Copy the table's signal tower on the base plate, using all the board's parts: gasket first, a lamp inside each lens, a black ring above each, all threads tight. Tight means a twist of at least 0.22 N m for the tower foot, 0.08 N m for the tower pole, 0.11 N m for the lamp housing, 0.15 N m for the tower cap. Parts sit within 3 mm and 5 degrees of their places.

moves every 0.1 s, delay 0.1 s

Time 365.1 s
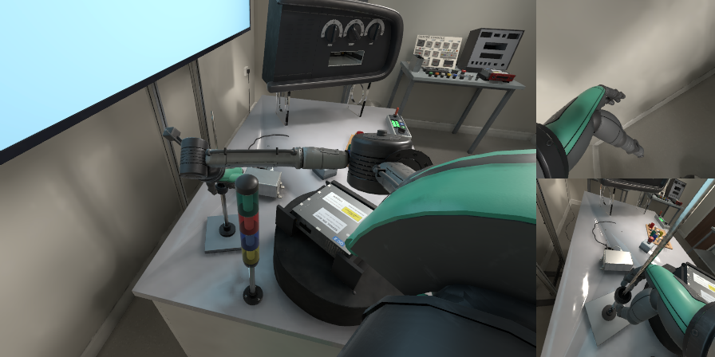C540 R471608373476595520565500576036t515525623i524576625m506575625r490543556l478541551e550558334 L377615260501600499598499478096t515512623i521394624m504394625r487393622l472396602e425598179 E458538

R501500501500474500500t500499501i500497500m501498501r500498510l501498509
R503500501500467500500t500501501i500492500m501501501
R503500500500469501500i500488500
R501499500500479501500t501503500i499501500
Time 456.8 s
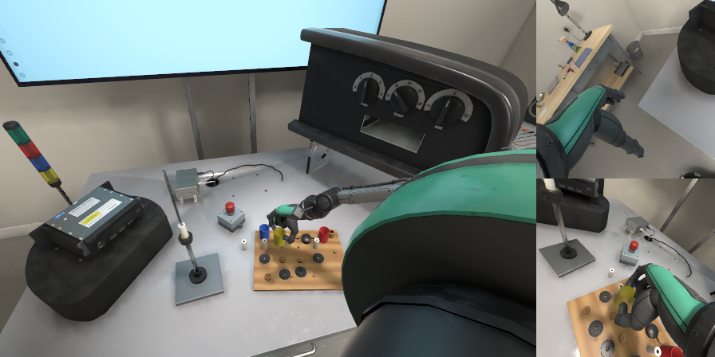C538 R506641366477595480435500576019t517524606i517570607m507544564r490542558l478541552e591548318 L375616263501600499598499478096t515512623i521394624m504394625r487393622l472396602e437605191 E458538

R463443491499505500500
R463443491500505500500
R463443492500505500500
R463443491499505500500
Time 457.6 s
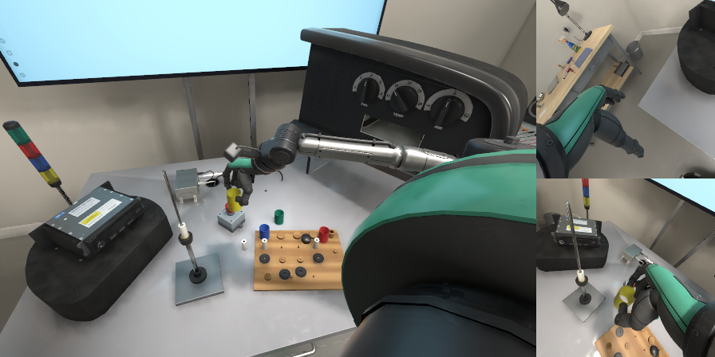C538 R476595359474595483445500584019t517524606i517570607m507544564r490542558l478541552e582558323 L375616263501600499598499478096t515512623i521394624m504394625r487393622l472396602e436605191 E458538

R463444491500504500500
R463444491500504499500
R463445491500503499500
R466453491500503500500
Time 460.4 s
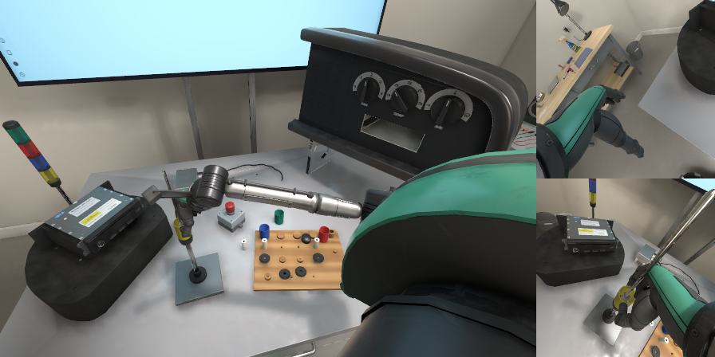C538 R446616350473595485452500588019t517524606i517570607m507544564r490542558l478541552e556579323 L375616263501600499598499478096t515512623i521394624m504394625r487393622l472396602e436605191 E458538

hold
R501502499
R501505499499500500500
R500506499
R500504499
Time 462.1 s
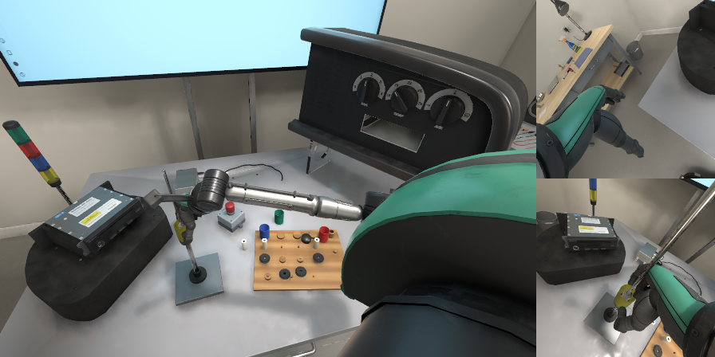C538 R446618349473595484452501588030t516516607i516578608m507543570r490541562l478541555e556580323 L375616263501600499598499478096t515512623i521394624m504394625r487393622l472396602e436605191 E458538

R500498500r500500502l501498503
R500497500m500500503r500500502l501499503
hold
Rm500500501r500499501l500500501
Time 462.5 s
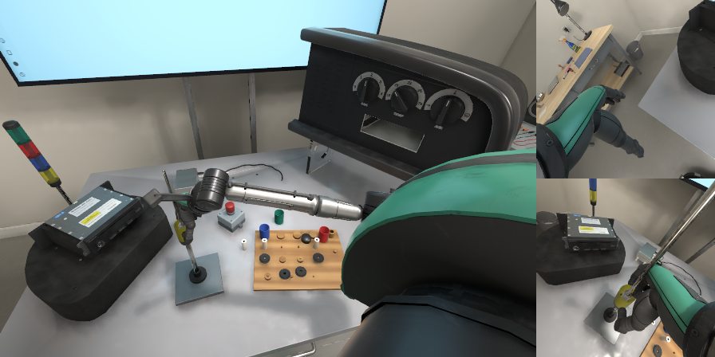C538 R446618349473595484452501588030t515516607i516578608m507543574r490541565l479539559e556579323 L375616263501600499598499478096t515512623i521394624m504394625r487393622l472396602e436605191 E458538

Rr500499501
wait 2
R510497505
R520496510
R528502510
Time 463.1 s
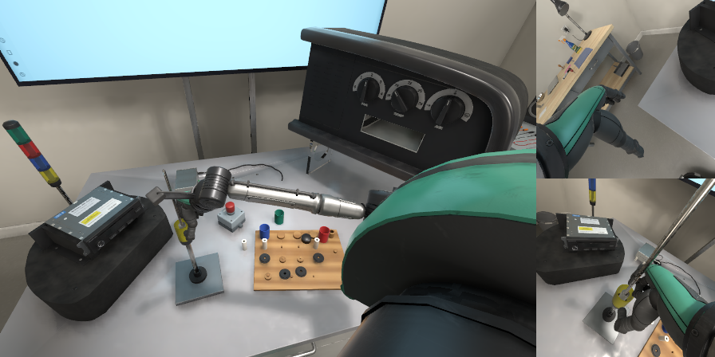C538 R450617351473595485452501588030t515515607i516578608m507543575r490540566l479539560e560578323 L375616263501600499598499478096t515512623i521394624m504394625r487393622l472396602e437605191 E458538

R532513506499499500500
R540526503499498499500t500502500i500497499m500500499r500500499l500500499
R548536501500497498500t501501500i500499500r499500500l501500500
R553542500500496498500t501502499i500498499l500500499
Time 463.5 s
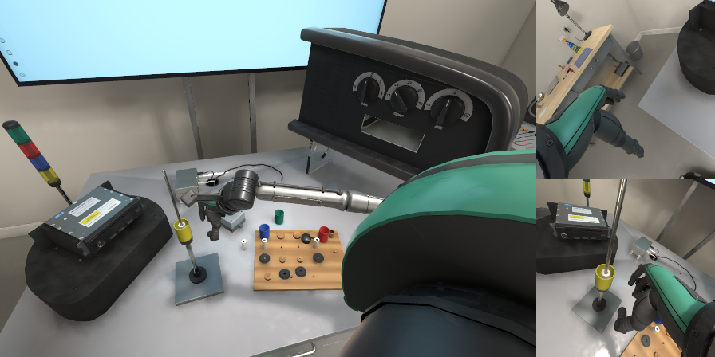C538 R466626353474595483450502587028t516517607i516577607m507543574r490540565l479539559e574572321 L375616263501600499598499478096t515512623i521394624m504394625r487393622l472396602e436605191 E458538

R554543500500495498500t501500499i500501500r500500501l500500501
R554543501500495498500
R554543502500495497500t500499500
R555542502500495497500
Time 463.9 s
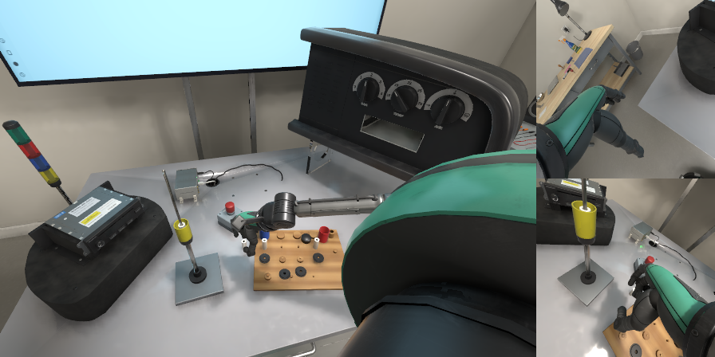C538 R485641353478596482445503583028t517517607i516577607m507543574r490540566l479539560e584564318 L375616263501600499598499478096t515512623i521394624m504394625r487393622l472396602e436605191 E458538

R555540502500495498500
R555539502499496498500
R553537502500497498500
R542531501500498498500
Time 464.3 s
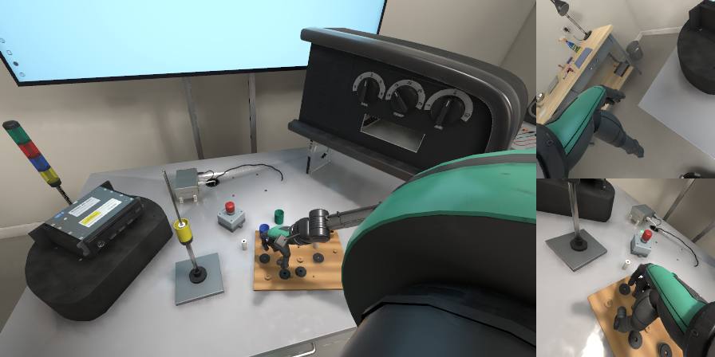C538 R510660355482596481439505579029t516516607i516577607m507543574r490540566l479539560e590557316 L375616263501600499598499478096t515512623i521394624m504394625r487393622l472396602e436605191 E458538

R528523499500498499500
R513512500
hold
hold
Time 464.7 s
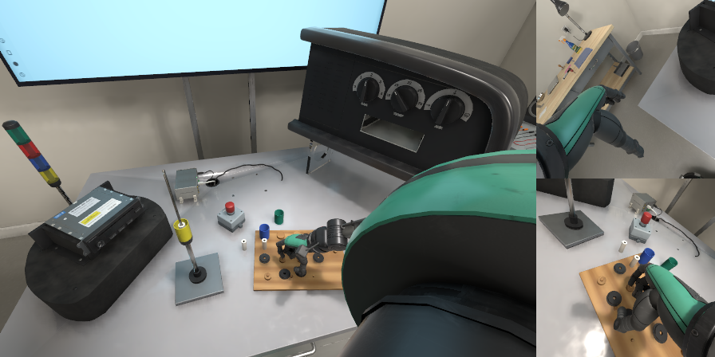C538 R518666355483597480438505578029t516516607i516577607m507543574r490540566l479539560e590557316 L375616263501600499598499478096t515512623i521394624m504394625r487393622l472396602e436605191 E458538

hold
hold
R495507497499500500500
R490515495498500499500
R490520495497500499500
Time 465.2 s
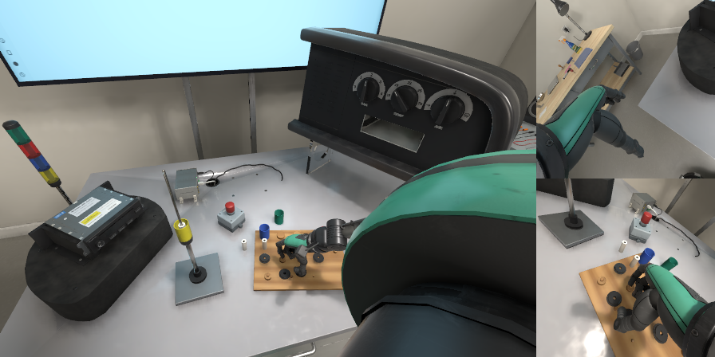C538 R516668354483596479438506578029t516516607i516577607m507543574r490540566l479539560e589560316 L375616263501600499598499478096t515512623i521394624m504394625r487393622l472396602e436605191 E458538

R493520497497500500500
R497517498498500500500
R500513499
R502507499
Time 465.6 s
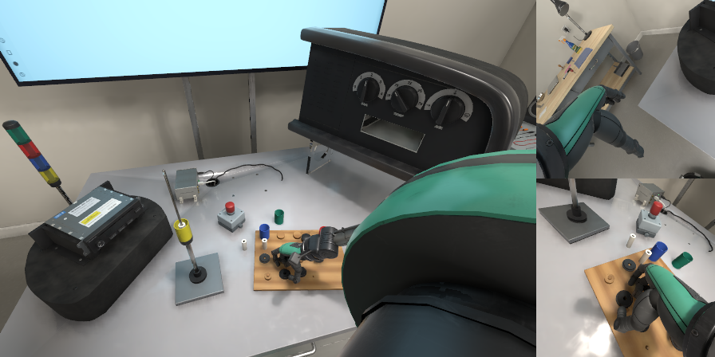C538 R514676352484596476438510578029t516516607i516577607m507543574r490540566l479539560e585565317 L375616263501600499598499478096t515512623i521394624m504394625r487393622l472396602e436605191 E458538

R501502500
hold
Rt500502500i500497501
Rt501508500i501492501
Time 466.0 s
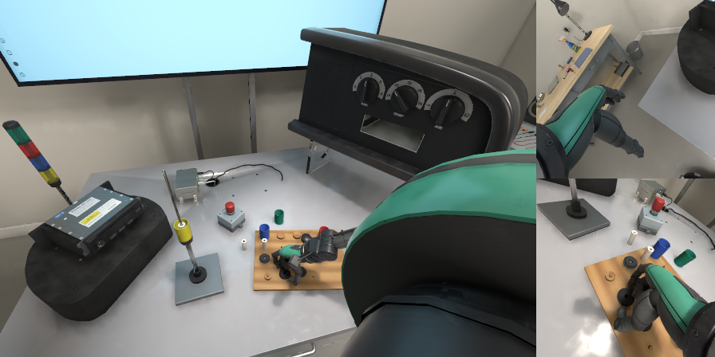C538 R514677352484596476438509578028t516517607i516577608m507543574r490540566l479539560e585565317 L375616263501600499598499478096t515512623i521394624m504394625r487393622l472396602e436605191 E458538

Rt501512499i501488500
Rt501511500i501489500
Ri501495500
Rt499496499i500498498r500500499l500500499
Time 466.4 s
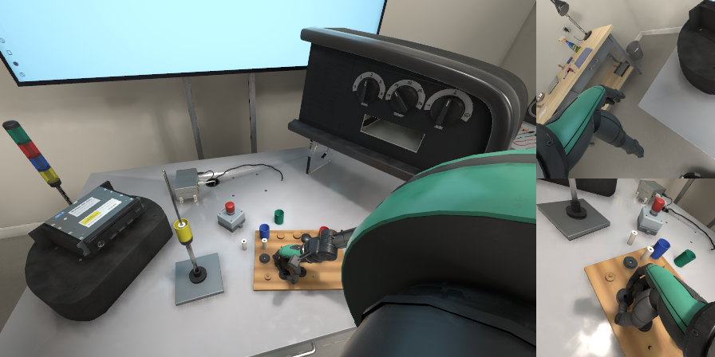C538 R514676352484596476438509578016t517525608i517568609m507543574r490540566l479539560e585565317 L375616263501600499598499478096t515512623i521394624m504394625r487393622l472396602e436605191 E458538

Rt499498498i501496497m500500498r500500497l500500498
Rm500500497l501500497
Rt500502499i501495499m500500497r500500497
Rm500500497r500500497l501501497
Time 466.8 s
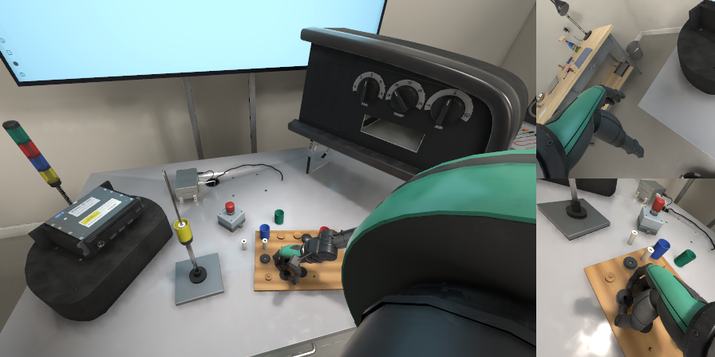C538 R514677352484596476438509578017t517522607i518566607m507543571r490540563l479539557e585566317 L375616263501600499598499478096t515512623i521394624m504394625r487393622l472396602e436605191 E458538

Rt500503499m500500497r500500497
Ri500495498m500500497r500500497l500500498
Rm500500497r500501497l500500498
R500498500m500500497
